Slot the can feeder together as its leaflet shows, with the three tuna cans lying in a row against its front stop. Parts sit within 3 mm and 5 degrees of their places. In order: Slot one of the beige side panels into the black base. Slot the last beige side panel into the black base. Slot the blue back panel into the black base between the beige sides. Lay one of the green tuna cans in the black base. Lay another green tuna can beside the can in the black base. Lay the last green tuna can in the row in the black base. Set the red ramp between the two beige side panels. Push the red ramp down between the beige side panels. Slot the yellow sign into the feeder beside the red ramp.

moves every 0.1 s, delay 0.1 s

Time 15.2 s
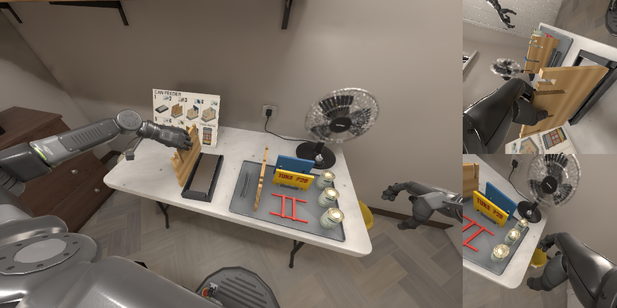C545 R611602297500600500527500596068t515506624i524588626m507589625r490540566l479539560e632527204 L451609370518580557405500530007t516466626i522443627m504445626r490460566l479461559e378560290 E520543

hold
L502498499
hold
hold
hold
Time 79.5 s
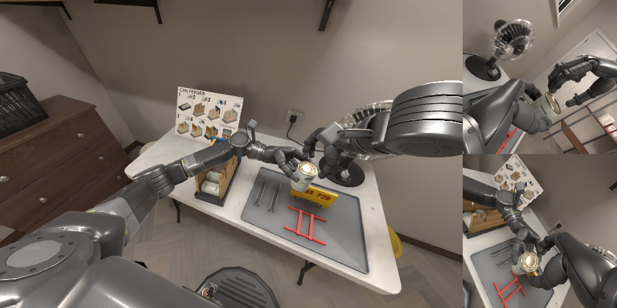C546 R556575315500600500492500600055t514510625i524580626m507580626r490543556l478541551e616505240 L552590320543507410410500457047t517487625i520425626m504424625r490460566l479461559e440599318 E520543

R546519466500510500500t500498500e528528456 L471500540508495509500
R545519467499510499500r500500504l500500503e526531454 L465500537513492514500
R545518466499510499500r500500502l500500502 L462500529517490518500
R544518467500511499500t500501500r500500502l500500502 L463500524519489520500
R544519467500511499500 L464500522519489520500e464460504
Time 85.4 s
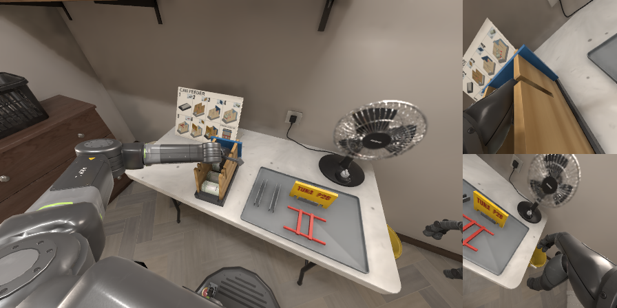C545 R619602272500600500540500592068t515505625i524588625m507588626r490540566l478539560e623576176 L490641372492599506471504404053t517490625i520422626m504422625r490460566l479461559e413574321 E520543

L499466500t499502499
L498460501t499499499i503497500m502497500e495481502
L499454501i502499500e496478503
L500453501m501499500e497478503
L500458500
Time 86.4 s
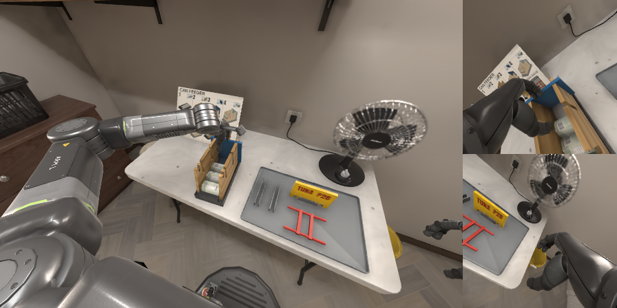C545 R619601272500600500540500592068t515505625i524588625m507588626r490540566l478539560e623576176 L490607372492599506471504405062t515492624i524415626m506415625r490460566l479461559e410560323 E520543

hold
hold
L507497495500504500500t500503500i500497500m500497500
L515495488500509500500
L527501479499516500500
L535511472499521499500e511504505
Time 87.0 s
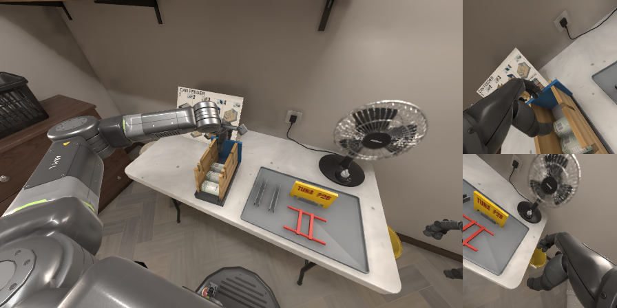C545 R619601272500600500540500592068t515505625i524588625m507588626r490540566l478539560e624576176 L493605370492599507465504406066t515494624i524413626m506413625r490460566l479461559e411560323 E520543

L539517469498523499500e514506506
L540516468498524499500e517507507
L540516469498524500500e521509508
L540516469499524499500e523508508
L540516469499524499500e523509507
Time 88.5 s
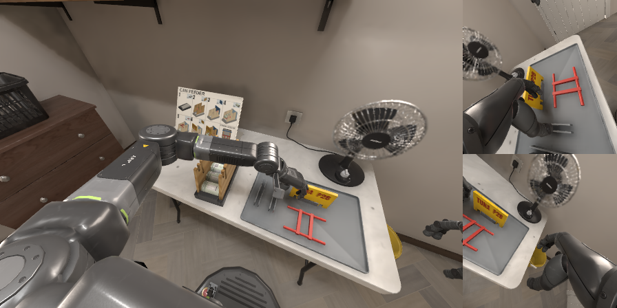C545 R619602272500600499540500592068t515505625i524588625m507588626r490540566l478539560e623576176 L554630323501600503400501504067t515494624i524412626m506412625r490460566l479461559e452572331 E520543

L538517469499523499500
L531520475499519499500
L520524483499513499500
L510522491500507499500
L503516496
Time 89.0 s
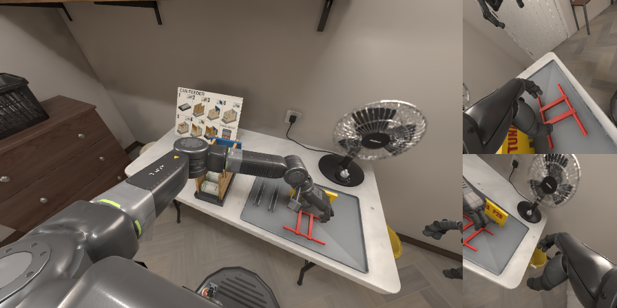C545 R619602272500600500540500592068t515505625i524588625m507588626r490540566l478539560e623576176 L571640309502600500407502538067t515494624i524412626m506412625r490460566l479461559e472580326 E520543

L500508499
L499503500500500500500
hold
hold
hold
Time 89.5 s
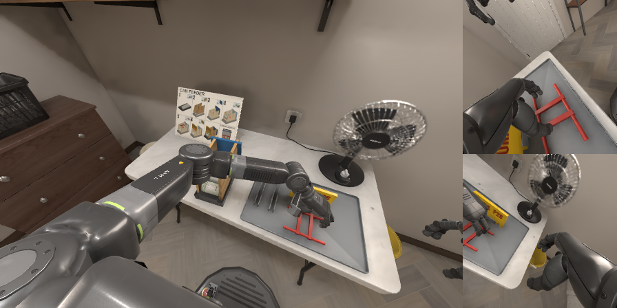C545 R619602272500600500540500592068t515505625i524588625m507588626r490540566l478539560e623576176 L572645308502600500408502540067t515494624i524412626m506412625r490460566l479461559e474583324 E520543

L499499501
L499500501
L498507500
L497515500
L497519500500501500500
L498519500e503508495
L499516500e503506496
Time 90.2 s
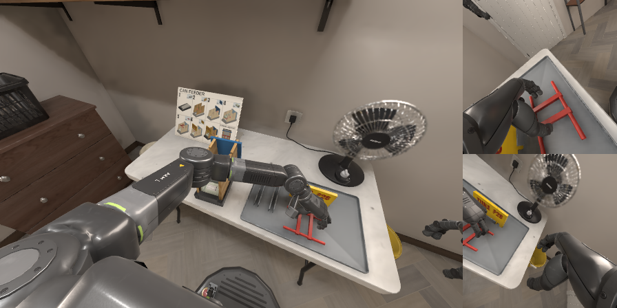C545 R619602272500600500540500592068t515505625i524588625m507588626r490540566l478539560e623576176 L572650309502600500409502541067t515494624i524412626m506412625r490460566l479461559e474586323 E520543

L499512500
L499506500
hold
hold
hold
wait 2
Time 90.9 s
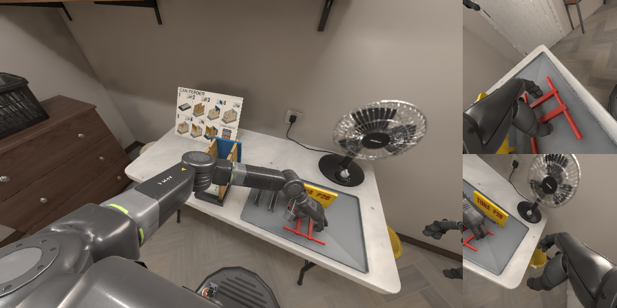C545 R619602272500600500540500592068t515505625i524588625m507588626r490540566l478539560e623576176 L572655308502600500409502541067t515494624i524412626m506412625r490460566l479461559e474588321 E520543

L499498501
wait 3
Lt501489500i497512500m498510500
hold
Lm498510500
Lt501493500i499506499m499505500
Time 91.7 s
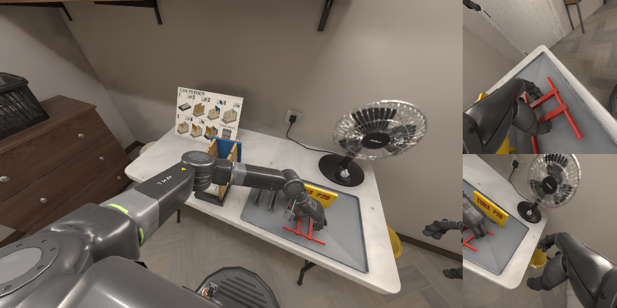C545 R619602272500600500540500592068t515505625i524588625m507588626r490540566l478539560e623576176 L572655309502600500409502541054t516488624i521420626m505419625r490460566l479461559e474588321 E520543

Lt501490500i500508499m499508500
Li500510499m500510499
Li500512498m500511498
Li500512498m501511497
Li501512498
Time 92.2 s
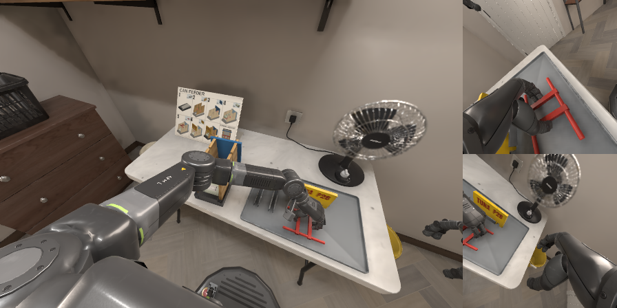C545 R619602272500600500540500592068t515505625i524588625m507588626r490540566l478539560e623576176 L572655309502600500409502541051t517490625i521423625m504424626r490460566l479461559e474588321 E520543

hold
hold
L499491499
L499480498499499499500
L497465501
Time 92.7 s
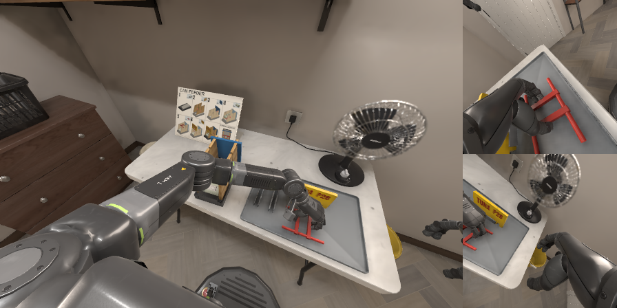C545 R618602272500600500540500592068t515505625i524588625m507588626r490540566l478539560e623576176 L571654308502600500409502541051t517492625i522426625m504426625r490460566l479461559e474587322 E520543

L491456505
L479457513500499500500e478474516
L468464520e468477516
L460469525500498500500e461481514
L459471526e459484510
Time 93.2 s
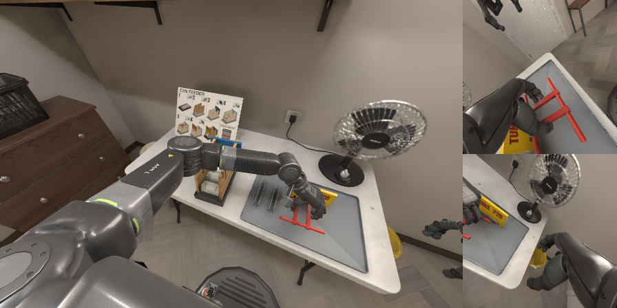C545 R618602272500600500540500592068t515505625i524588625m507588626r490540566l478539560e623576176 L564636313503600500408503539051t517492625i522426625m504426625r490460566l479461559e465577328 E520543

L459471526500498500500e460484507
L459472526e461484505
L459472525499498501500
L458471526499498501500
L458471526500498500500
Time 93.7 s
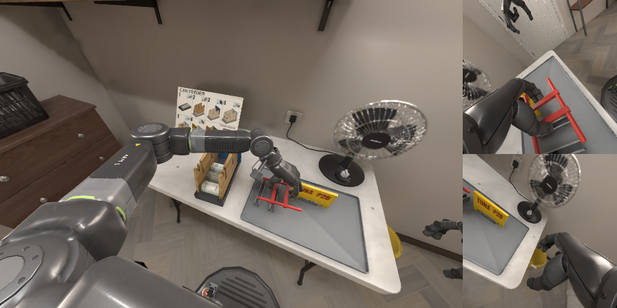C545 R619602272500600499540500592068t515505625i524588625m507588626r490540566l478539560e623576176 L544622326503600500407503536051t517492625i522426625m504426625r490460566l479461559e444569332 E520543

L458472527500498500500
L457475527
L457478527500499501500e468487493
L455482528500499501500e468489491
L454486529e470492490
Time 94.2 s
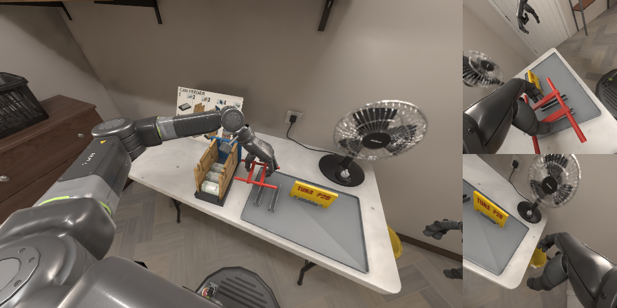C545 R619602272500600500540500592068t515505625i524588625m507588626r490540566l478539560e623576176 L523609339503600500406503533051t517492625i522426625m504426625r490460566l479461559e425564329 E520543

L454492529499499500500e472496489
L454495530e475497489
L454497530
L453499530
L458500527
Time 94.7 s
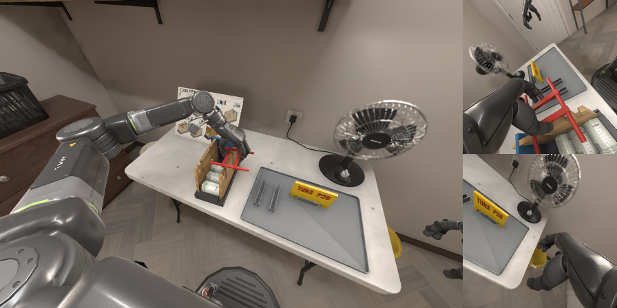C545 R619602272500600500540500592068t515505625i524588625m507588626r490540566l478539560e623576176 L500605354503600500405503532051t517492625i522426625m504426625r490460566l479461559e412561324 E520543

L464501523
L476504515
L487507508
L496506503
hold
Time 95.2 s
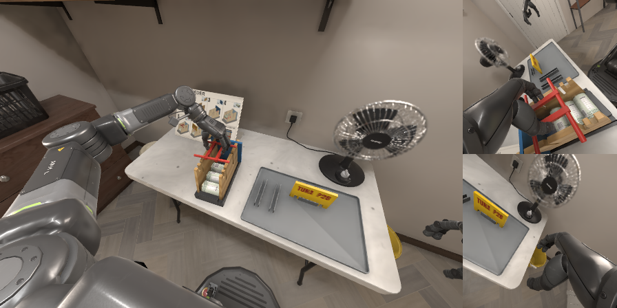C545 R619602272500600500540500592068t515505625i524588625m507588626r490540566l478539560e624576175 L485607363503600500405503532051t517492625i522426625m504426625r490460566l479461559e407563321 E520543

hold
hold
hold
L503502500501501502500
L506505500501502504500
L506507499
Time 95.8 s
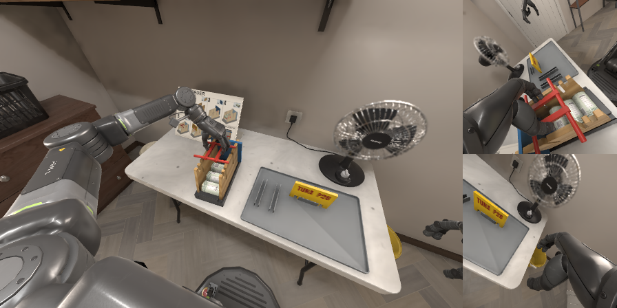C545 R619602272500600500540500592068t515505625i524588625m507588626r490540566l478539560e624576176 L485608364502600500405502533051t517492625i522426625m504426625r490460566l479461559e408563321 E520543

L503508499500501502500e504500502
L501508499e502501501
L500507500e500499500
Le500501500
hold
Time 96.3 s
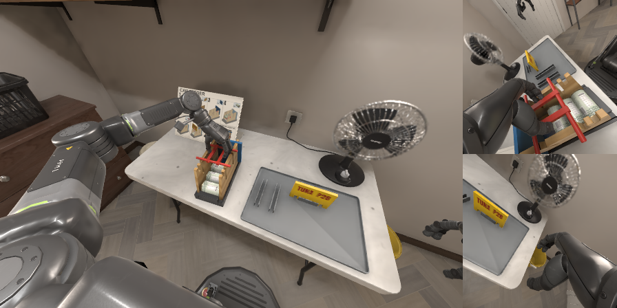C545 R619602272500600499540500592068t515505625i524588625m507588626r490540566l478539560e623576176 L486612364498600500406498534051t517492625i522426625m504426625r490460566l479461559e410563322 E520543

hold
Lt500489500i499498500m500498500
Lt500496500i500499500m500499500
Lt500501500
L500498501500499500500t500503500i500501500m500501500
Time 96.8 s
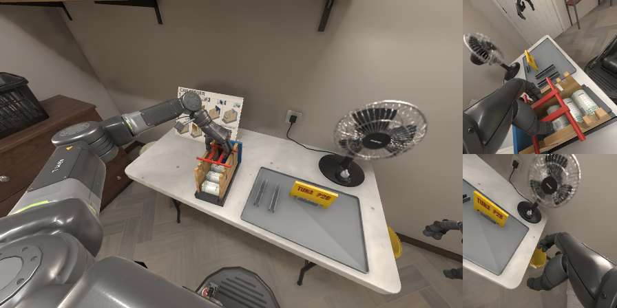C545 R619602272500600500540500592068t515505625i524588625m507588626r490540566l478539560e623576176 L486612364498600500406498534053t517492625i522424625m504424625r490460566l479461559e410563323 E520543

L500491502500494500500t500503500i500499500m500499500
L500484503501487499500t500503500m500498500
L500486506501473500500t500504500i500494500m500494500
L501493508500461500500t499503500i501490500m501490500
L502498509500455499500t499500499i501491500m501491500e480489488
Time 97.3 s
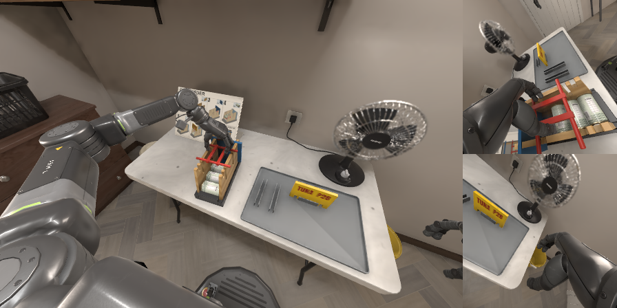C545 R619602272500600500540500592068t515505625i524588625m507588626r490540566l478539560e623576176 L486608366498600501400498508062t517497625i522421625m504421625r490460566l479461559e407561321 E520543

L502499510501453499500t499498499m501494500e484489490
L501499510501453499500t499496499i501498500m501498500
L502500510500454499500t499497500m501499500
L502500510500454499500e505505503
L502500510500456500500
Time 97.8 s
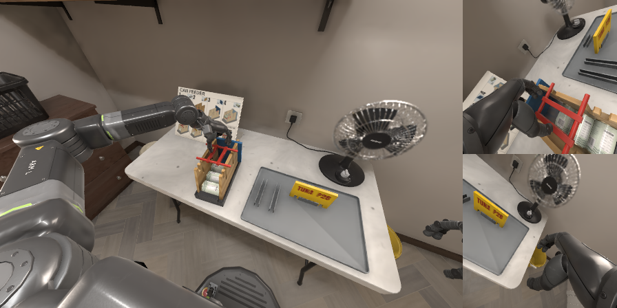C545 R619601272500600500540500592068t515505625i524588625m507588626r490540566l478539560e624576176 L487608370499600500425499434066t515494624i524413625m506413625r490460566l479461559e400557317 E520543

L501502509501461500500
L501505507501469500500
L501512504500482500500
L501519502
L500521500
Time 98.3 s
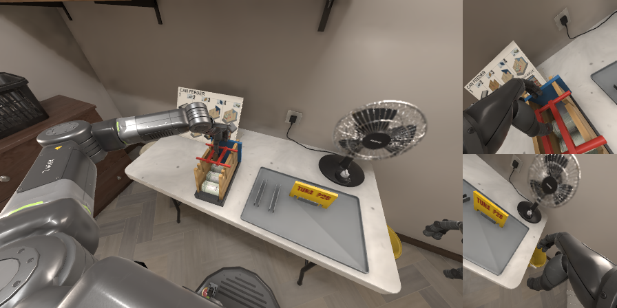C545 R619602272500600500540500592068t515505625i524588625m507588626r490540566l478539560e623576176 L488611374500600500467500405066t515494624i524413625m506413625r490460566l479461559e406561320 E520543

L499518500
L499511500
hold
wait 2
Lt500495500i500505500m500505500
hold
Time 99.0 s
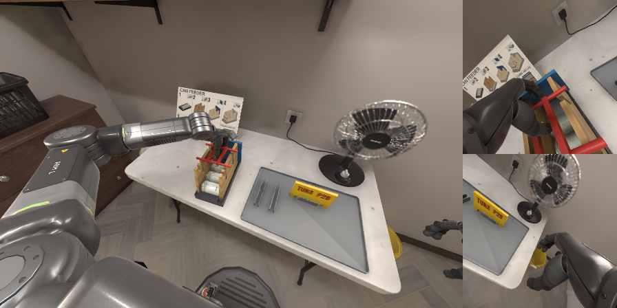C545 R619602272500600500540500592068t515505625i524588625m507588626r490540566l478539560e623576176 L488618373499600500467500405066t515494624i524413625m506413625r490460566l479461559e407564320 E520543

Li500505500m500505500
Lt500496500i500505500m500505500
Lt500496500i500505500m500505500
Lt500496500i500505500m500505500
Lt500496500i500505500m500505500
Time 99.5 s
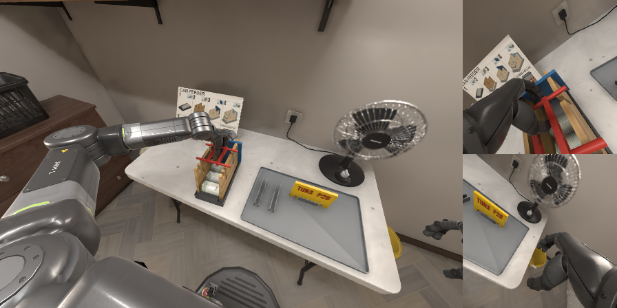C545 R619602272500600500540500592068t515505625i524588625m507588626r490540566l478539560e623576176 L488618373499600500467500406051t515487624i524421625m506420625r490460566l479461559e407564320 E520543

Lt500496500i500505500m500505500
Lt500496500i500505500m500505500
Lt499496500i500505500m500505500
Lt499496500i500505500m500505500
Lt500496500i500505500m500505500
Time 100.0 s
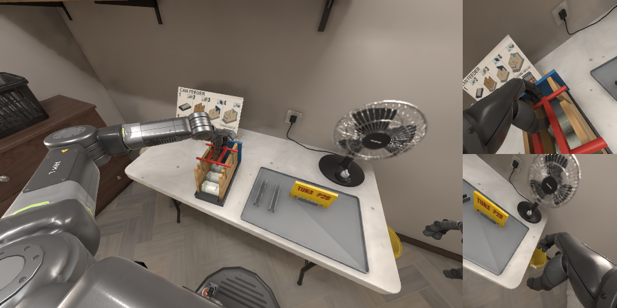C545 R619602272500600500540500592068t515505625i524588625m507588626r490540566l478539560e623576176 L488618373499600500467500406038t515482624i524428625m506428625r490460566l479461559e407564320 E520543

Lt500495500i500505500m500505500
Lt500495500i500505500m500505500
Lt500495500i500505500m500505500
Lt500495500i500505500m500505500
Lt500495500i500505500m500505500
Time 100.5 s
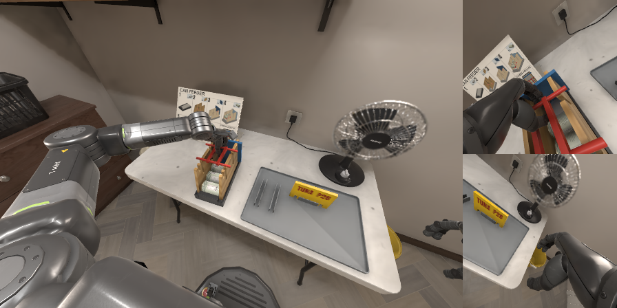C545 R619602272500600500540500592068t515505625i524588625m507588626r490540566l478539560e623576176 L488618373499600500467500406024t515475625i524436625m506436625r490460566l479461559e407564320 E520543

Lt500495500i500505500m500505500
Lt500495500i500505500m500505500
Lt500495500i500504500m500504500
Lt500495500
Lt500495500
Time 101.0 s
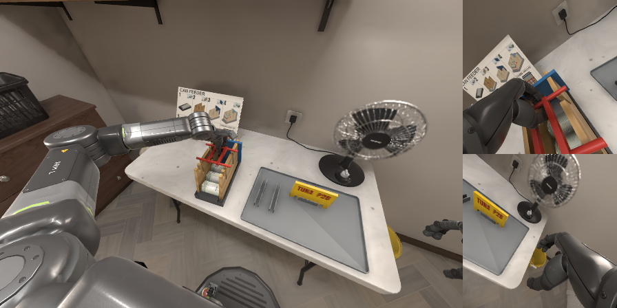C545 R619602272500600500540500592068t515505625i524588625m507588626r490540566l478539560e623576176 L488618373499600500467500406009t515468625i524444626m506443625r490460566l479461559e407564320 E520543

Lt500497499i500502499m500502499
Lt500492497i499504498m500504498r500500498l500500499
L499499499500499500500t500498500i500499500m501500500r500500499l499500500
L498498497i500498501m500499501r500501500
L498498495r500500501l500500501
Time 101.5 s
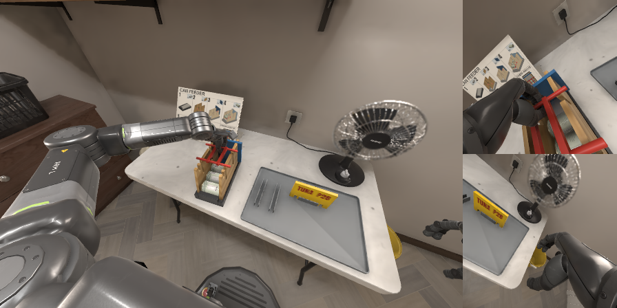C545 R619602272500600500540500592068t515505625i524588625m507588626r490540566l478539560e623576176 L488618373499600500468500405000t515460623i523447624m506447624r490460565l479461559e407564320 E520543

L498499495500500501500
L498499495
L498500495
L498500497
L499501498
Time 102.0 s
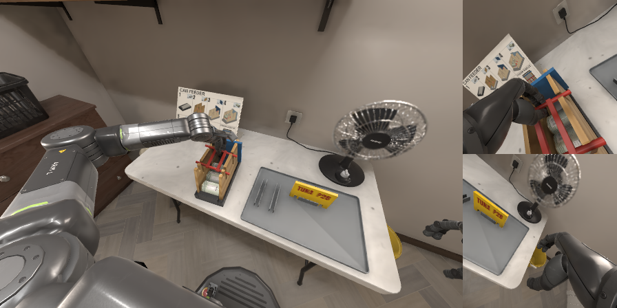C545 R619602272500600500540500592068t515505625i524588625m507588626r490540566l478539560e623576176 L487617371498600500468499405004t515462625i524443626m506444626r490460566l479461560e405564320 E520543

L500502499i500503499
L500505500
L500505501i500504499m500501499
L500503500
Li499504499
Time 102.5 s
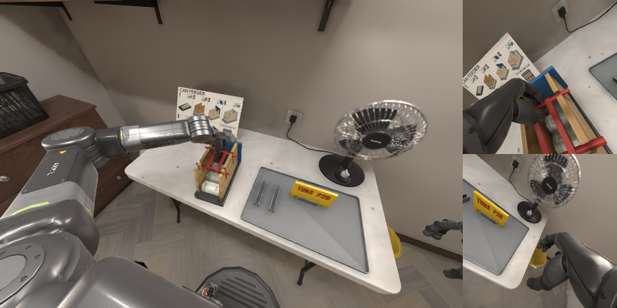C545 R619602272500600500540500592068t515505625i524588625m507588626r490540566l478539560e623576176 L487619371498600500468499405003t515462624i524443626m506444626r490460566l479461560e406565319 E520543

hold
hold
L500505500501500502500
L500511500502500505500
L500515500503500507500i499502499
L500515500503501508500e511502506
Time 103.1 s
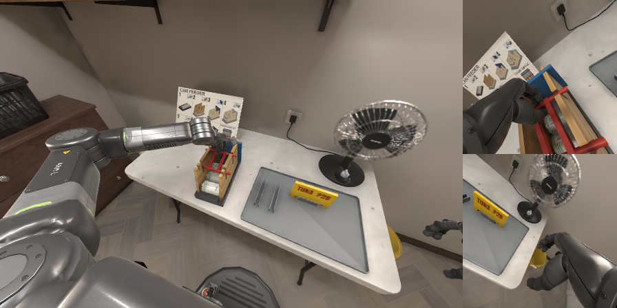C545 R619602272500600500540500592068t515505625i524588625m507588626r490540566l478539560e623576176 L487622371495600501468499405001t515462624i524446625m506445625r490460566l479461560e407566320 E520543

L501515500502501507500i500500499
L500514500502500505500i501498500
L500515500i501498501
L499516500
L499515500
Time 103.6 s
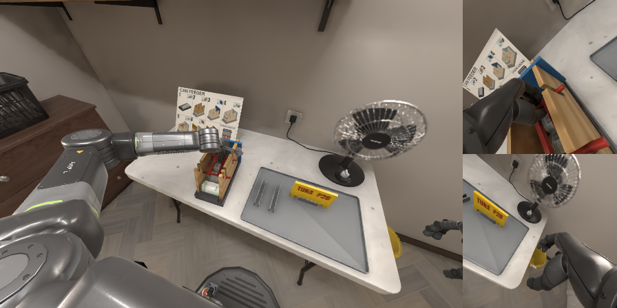C545 R619602272500600500540500592068t515505625i524588625m507588626r490540566l478539560e623576176 L487630371485599505468500405002t515462624i524445625m506444625r490460566l479461560e411568322 E520543

L500513500
L500508500
hold
hold
hold
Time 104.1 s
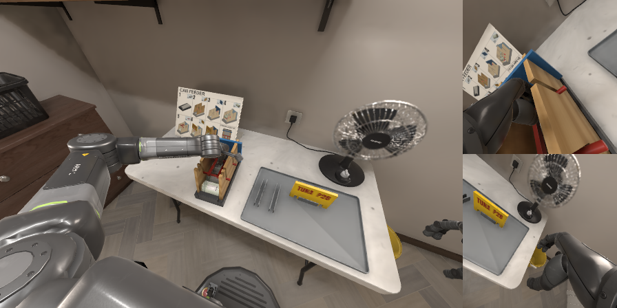C545 R619602272500600500540500592068t515505625i524588625m507588626r490540566l478539560e623576176 L487635371485599505468500405002t515462624i524445625m506444625r490460566l479461560e412571322 E520543

Lt500506500i500494500m500494500
L500498500t500511500i500489500m500487500
Lt500512500i500488500m500484500
L500497500m500490500
L499489500i500496500m500498500
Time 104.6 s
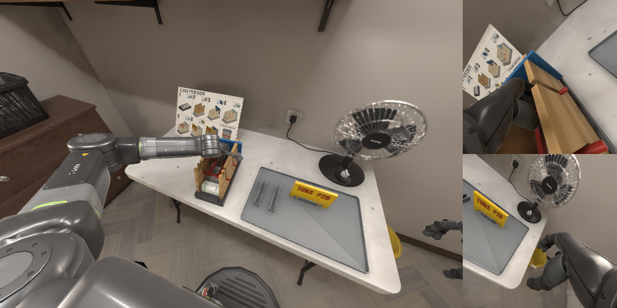C545 R619602272500600500540500592068t515505625i524588625m507588626r490540566l478539560e623576176 L487635371485599505468500405025t515472625i524434625m506431625r490460566l479461560e412571322 E520543

L499479500
L500472500t500501500
L500469500m500501500
L499460501e497481502
L501451500e499477503
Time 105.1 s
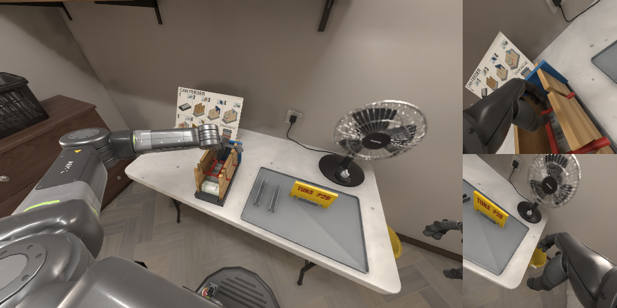C545 R619602272500600500540500592068t515505625i524588625m507588626r490540566l478539560e623576176 L487623371485599505468500405028t515475624i524432625m506431625r490460566l479461560e411567322 E520543

L509450496499501500500e506478506
L520458491
L535477486499502499500
L546495483499503498500
L551506481499503498500
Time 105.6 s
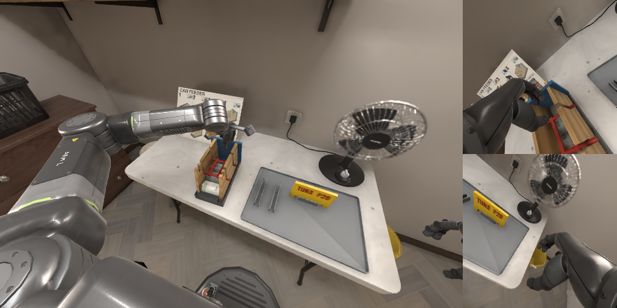C545 R619602272500600500540500592068t515505625i524588625m507588626r490540566l478539560e624576176 L498604367487599504466499406028t515475624i524432625m506431625r490460566l479461560e415558326 E520543

L552508481499503498500e544504514
L552508480499503498500
L552508480499503498500
L551509479499504498500
L550508479499503498500e545507503
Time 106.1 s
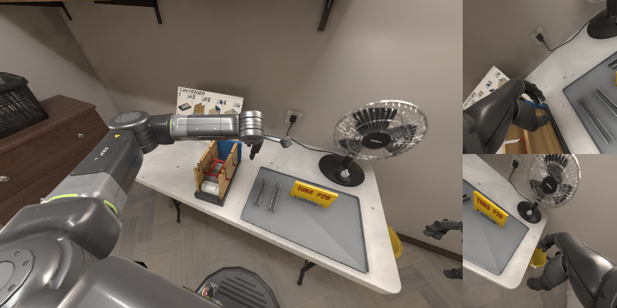C545 R619601272500600500540500592068t515505625i524588625m507588626r490540566l478539560e623576176 L524608357490599503461498408028t515475624i524432625m506431625r490460566l479461560e437561332 E520543

L551507478499503497500e546506500
L551507479499503497500e546505498
L551508479499503497500e547506495
L550508480500503498500e547506492
L551507479500504497500e547506489
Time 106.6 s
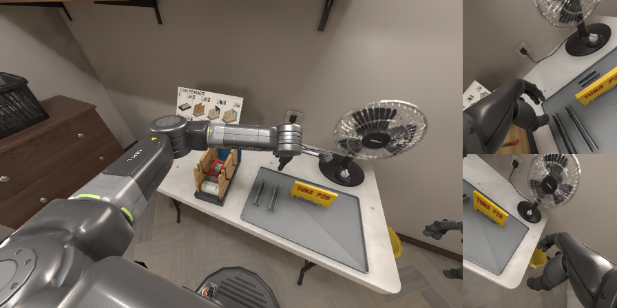C545 R619602272500600499540500592068t515505625i524588625m507588626r490540566l478539560e623576176 L550613346494600501456498410028t515475624i524432625m506431625r490460566l479461560e460565332 E520543

L551507479499504497500e546506486
L551507479499503497500e547505483
L549508480499503498500
L541513483500503498500
L530518487500502498500
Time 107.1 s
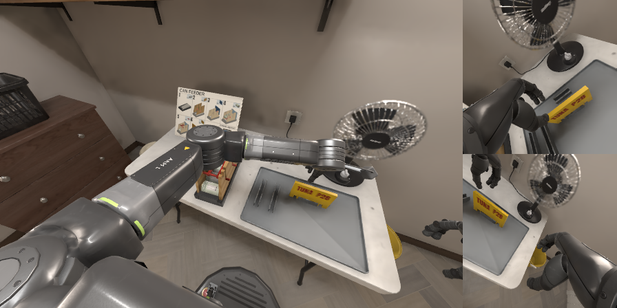C545 R619602272500600499540500592068t515505625i524588625m507588626r490540566l478539560e623576176 L576618336497600500450498413028t515475624i524432625m506431625r490460566l479461560e483568325 E520543

L516520493
L506517497
L500510500500500499500
hold
hold
